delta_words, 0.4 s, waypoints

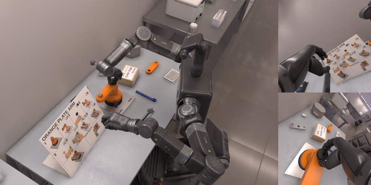R -82 1237 1257, 1 100 0, 54 0 84, 43, tips 15 18 125, 24 76 126, 6 74 126, -10 43 56, -22 42 51. L -69 1051 776, -49 85 21, 78 53 -33, 30, tips 15 -24 124, 24 -69 126, 6 -69 125, -10 -40 66, -22 -40 59. Base. Camera 1423, 5 73 69, 100 -7 0

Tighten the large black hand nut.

R left 1 up 1 ccw 43 open 14t500492499i500508499m500509500r500498503l500498502 L right 0 tipaway 0 open 1t500500501i501500500m500500500r500500500l500500500 B500500500
